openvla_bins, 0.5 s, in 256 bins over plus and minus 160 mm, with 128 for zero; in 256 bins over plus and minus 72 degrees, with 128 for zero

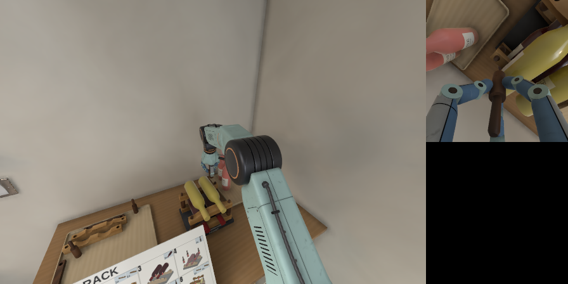R -11 157 830, 2 78 62, -77 41 -49, 18, tips 0 -15 145, 16 8 148, -15 10 148. Base. Camera 743, 0 -90 -44

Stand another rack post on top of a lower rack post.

144 146 148 128 131 130 6 128 128 128 128 128 128 128 128 128 128 128 128
